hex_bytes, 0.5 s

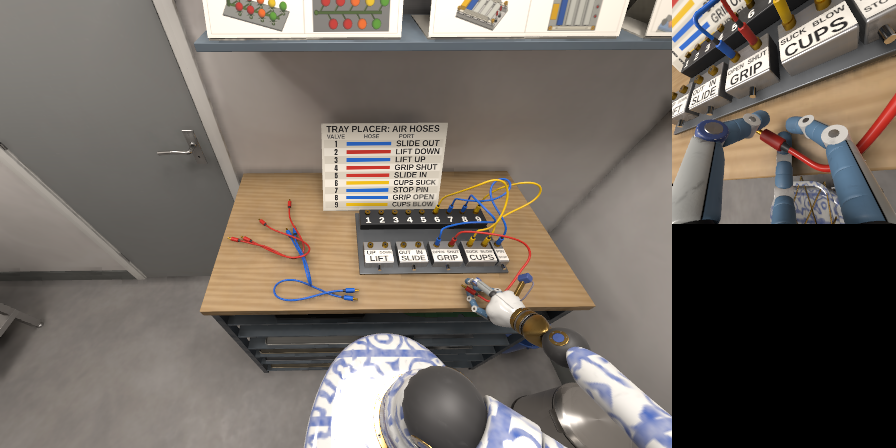R 391 707 352, -24 58 78, 55 74 -38, 17, tips 0 -26 147, 10 5 146, -10 6 147. Base. Head 0 50. Camera 736, 0 77 64, 100 0 0

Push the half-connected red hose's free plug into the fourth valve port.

7B581480B800800800B7F8007E67F68AA8737F574B8657F9800800800800800
